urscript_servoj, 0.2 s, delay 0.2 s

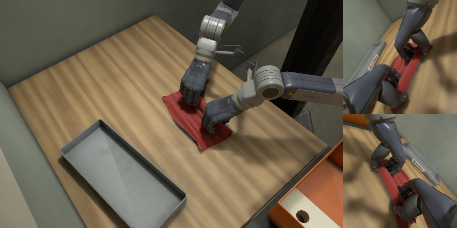R joints 12 30 -41 92 14 -78 11, 525 -33 837, -1 1 -100, 92 40 0, 23, tips 20 31 124, 20 73 126, 3 65 126, -13 60 121, -28 62 109. L joints 37 50 -74 87 49 -64 0, 543 80 838, -1 1 -100, -77 64 1, 27, tips 19 -26 124, 21 -73 126, 4 -64 125, -13 -60 122, -28 -63 109. Torso joints 554. Base. Camera 927 405 1574, -32 -49 -81, -80 60 -5
servoj([0.2022, 0.5171, -0.7186, 1.6133, 0.2507, -1.3561, 0.1833]) # right
rq_move(193) # right
set_thumb([0.020, 0.031, 0.124]) # right
set_index([0.020, 0.073, 0.126]) # right
set_middle([0.003, 0.065, 0.126]) # right
set_ring([-0.013, 0.060, 0.121]) # right
set_little([-0.028, 0.062, 0.109]) # right
servoj([0.6482, 0.8807, -1.2852, 1.5197, 0.8487, -1.1176, 0.0045]) # left
rq_move(183) # left
set_thumb([0.019, -0.026, 0.124]) # left
set_index([0.021, -0.073, 0.126]) # left
set_middle([0.004, -0.064, 0.125]) # left
set_ring([-0.013, -0.060, 0.122]) # left
set_little([-0.028, -0.063, 0.109]) # left
set_torso([0.554])
set_base([0.000, 0.000, 0.0000])

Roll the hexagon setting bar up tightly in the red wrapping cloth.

servoj([0.2033, 0.5229, -0.7161, 1.6078, 0.2585, -1.3548, 0.1742]) # right
rq_move(234) # right
set_thumb([0.019, 0.063, 0.110]) # right
set_index([0.020, 0.049, 0.119]) # right
set_middle([0.004, 0.054, 0.122]) # right
servoj([0.6445, 0.8847, -1.2815, 1.5094, 0.8572, -1.1157, -0.0069]) # left
rq_move(227) # left
set_thumb([0.019, -0.060, 0.111]) # left
set_index([0.021, -0.050, 0.120]) # left
set_middle([0.005, -0.053, 0.121]) # left
set_ring([-0.013, -0.059, 0.122]) # left
set_little([-0.027, -0.062, 0.109]) # left
